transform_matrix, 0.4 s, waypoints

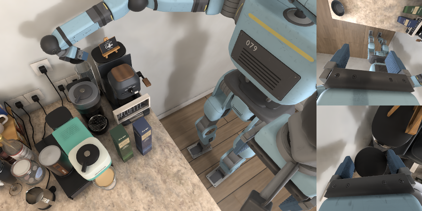R 718 -561 359, -49 -36 -79, -61 79 1, 86. L 578 298 730, 0 0 -100, 0 -100 0, 94. Camera 788 286 1076, -30 -46 -84, -86 52 2
right matrix: -0.623 -0.608 -0.493 0.718 -0.487 0.794 -0.364 -0.561 0.613 0.013 -0.790 0.359; gripper: 0.086
left matrix: 1.000 0.001 0.001 0.578 0.001 -1.000 0.000 0.298 0.001 0.000 -1.000 0.730; gripper: 0.094

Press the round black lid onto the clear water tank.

right matrix: -0.641 -0.575 -0.508 0.721 -0.456 0.818 -0.350 -0.573 0.617 0.007 -0.787 0.303; gripper: 0.071
left matrix: 1.000 0.001 0.000 0.579 0.001 -1.000 0.000 0.298 0.000 0.000 -1.000 0.728
